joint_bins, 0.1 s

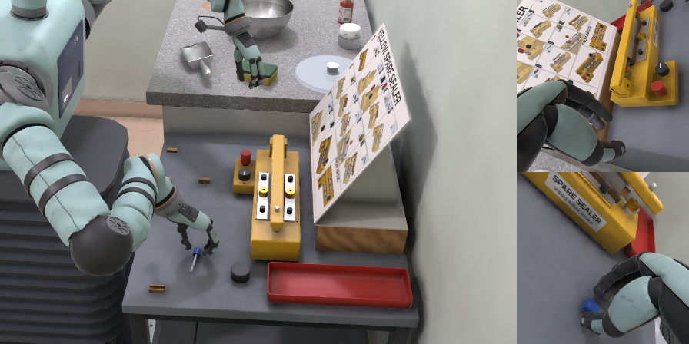R joints 56 60 -85 136 50 -105 139, 365 -176 824, 0 0 -100, 99 -15 0, 25, tips 13 21 104, 17 58 105, 4 58 105. L joints 63 88 -58 124 101 -53 23, 444 234 988, 0 0 -100, -71 71 0, 25, tips 13 -20 104, 18 -58 105, 4 -58 105. Torso joints 251. Base. Camera 491 -1170 1769, -1 80 -60, 100 4 4

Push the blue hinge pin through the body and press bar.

127 127 127 126 126 129 128 77 128 128 128 128 128 128 128 128 128 128 128 128 128 128 128 128 78 128 128 128 128 128 128 128 128 128 128 128 128 128
